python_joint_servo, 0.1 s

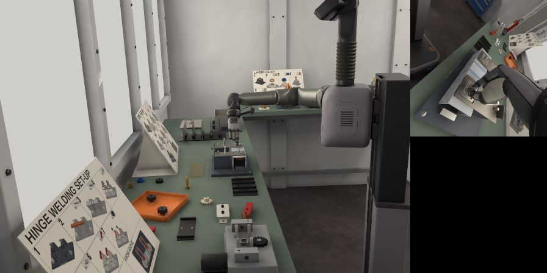R joints 80 58 100 85 -63 -81 -74, 490 -197 939, 0 -5 -100, -13 99 -5, 0, tips 13 28 104, 14 45 106, 5 37 59, -8 34 53. Torso joints 773. Base. Camera 148 1422 1403, 28 -93 -25, -96 -28 -5
arm.servo_j([1.388, 1.021, 1.749, 1.482, -1.100, -1.408, -1.294])
arm.gripper.move(0.000)
arm.move_thumb(0.013, 0.028, 0.104)
arm.move_index(0.014, 0.045, 0.106)
arm.move_middle(0.005, 0.037, 0.059)
arm.move_ring(-0.008, 0.034, 0.053)
torso.move(0.773)
base.move(0.000, 0.000, 0.000)

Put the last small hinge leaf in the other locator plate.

arm.servo_j([1.397, 1.027, 1.754, 1.487, -1.092, -1.412, -1.293])
arm.move_thumb(0.013, 0.031, 0.103)
arm.move_index(0.014, 0.042, 0.105)
